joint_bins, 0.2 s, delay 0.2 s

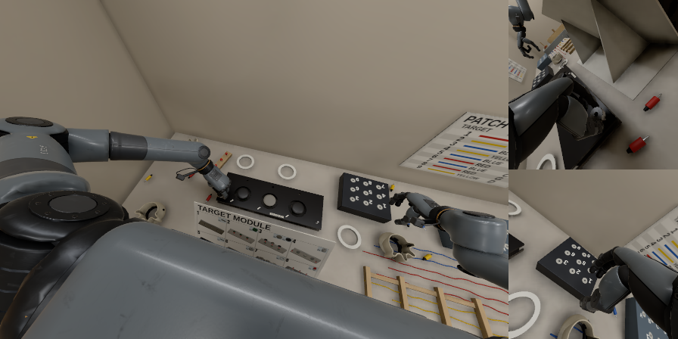R joints 37 104 -89 118 -2 -17 101, 451 -399 176, 0 1 -100, 100 2 0, 52, tips 17 12 124, 27 81 124, 6 81 125, -13 40 67. L joints 39 77 -78 109 114 -43 -88, 376 250 75, 0 0 -100, 24 97 0, 14, tips 17 -25 124, 25 -66 124, 6 -45 64, -14 -43 56. Torso joints 814. Base. Head 17 57. Camera 117 21 756, 52 16 -84, 29 -96 0

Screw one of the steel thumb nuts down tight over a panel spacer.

128 128 128 128 128 128 128 137 128 128 128 128 128 128 128 128 128 128 128 128 128 127 128 127 128 128 128 1 128 128 128 128 128 128 128 128 128 128 128 128 128 128 128 128 128 128
